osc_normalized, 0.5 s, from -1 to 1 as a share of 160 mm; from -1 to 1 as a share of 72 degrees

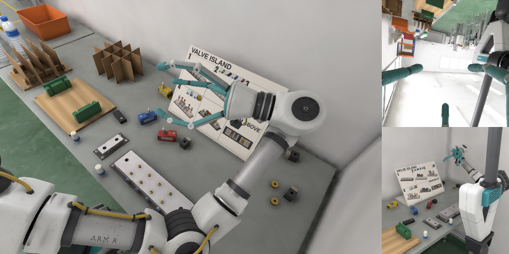R 441 -272 382, -36 93 -6, -88 -32 36, 100, tips 0 -57 199, 49 28 199, -49 28 199. Base. Camera 172 -570 696, 51 42 -75, 65 -76 2

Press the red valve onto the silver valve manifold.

[0.038, 0.561, -0.262, -0.213, -0.149, 0.090, -0.14, 0.000, 0.000, 0.000, 0.000, 0.000, 0.000, 0.000, 0.000, 0.000, 0.000, 0.000, 0.000]
